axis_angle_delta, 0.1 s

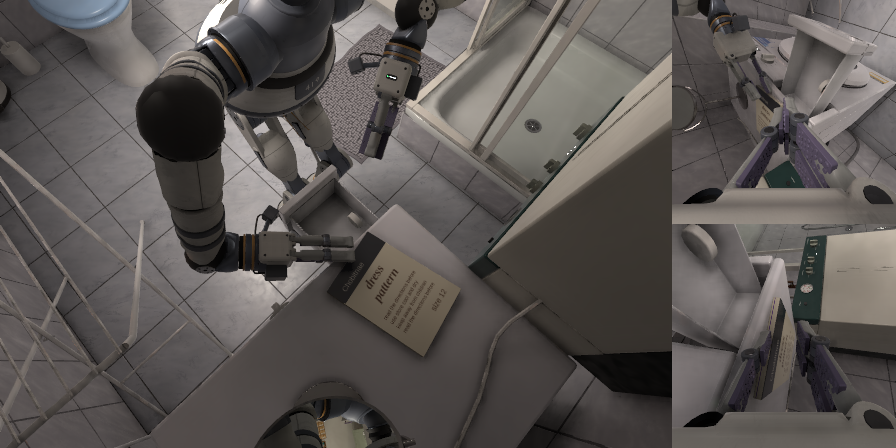R 408 -236 32, 64 73 -26, 17 19 97, 33. L 323 -67 96, 31 -73 -61, -24 56 -79, 0. Camera 539 -371 669, -26 25 -93, 71 70 -1

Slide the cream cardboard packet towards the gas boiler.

right position: 3.5 0.7 -0.1; rotation: -0.21 -0.20 -0.96 0.4
left rotation: -0.66 0.54 -0.52 0.1
